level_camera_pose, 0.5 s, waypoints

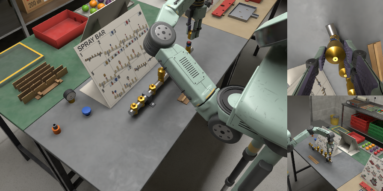R 234 667 1002, 1 100 0, 56 0 -83, 32. Base. Camera 830, 0 75 67, 100 0 0
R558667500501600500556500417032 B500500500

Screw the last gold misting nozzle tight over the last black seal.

R557669500501600500558500418024
